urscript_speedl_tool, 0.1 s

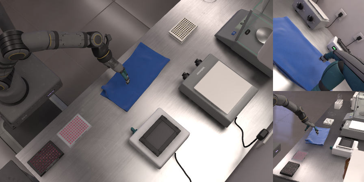R -64 1348 655, 3 100 -4, 78 -5 -62, 81, tips 13 -17 99, 18 91 104, 3 95 102. Camera 2295, 1 92 39, 100 -1 0

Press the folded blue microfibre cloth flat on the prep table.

speedl(in_tool([0.066, 0.016, 0.018, 0.00, 0.00, 0.00]), a=5)
rq_move(0)
set_thumb([0.010, -0.004, 0.005])
set_index([0.000, 0.000, 0.000])
set_middle([0.000, 0.000, 0.000])
